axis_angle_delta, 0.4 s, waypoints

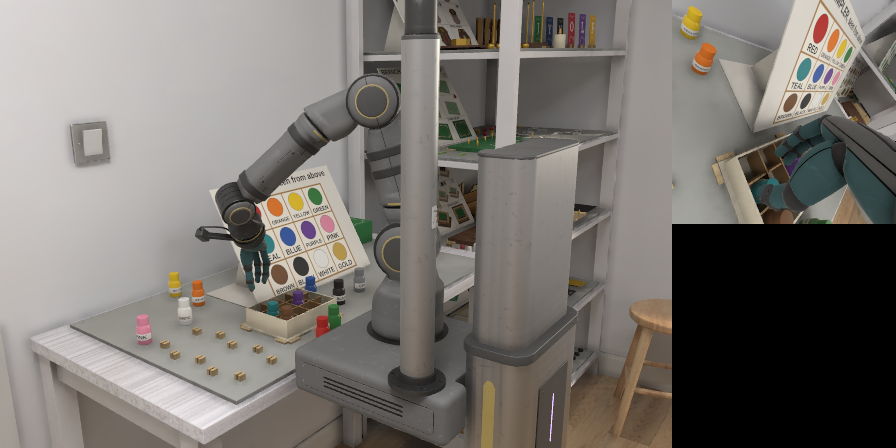R 383 71 120, -1 0 -100, 43 -90 0, 34, tips 13 16 104, 18 63 105, 4 63 105. Base. Camera -536 922 559, 62 -75 -25, -77 -63 -2

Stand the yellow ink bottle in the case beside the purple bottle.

position: 16.4 0.5 -0.9; rotation: 0.01 -0.02 1.00 20.8; thumb: 0.0 0.0 0.0; index: 0.0 -0.1 0.0; middle: 0.0 0.0 0.0
base: 0.0 0.0 0.0
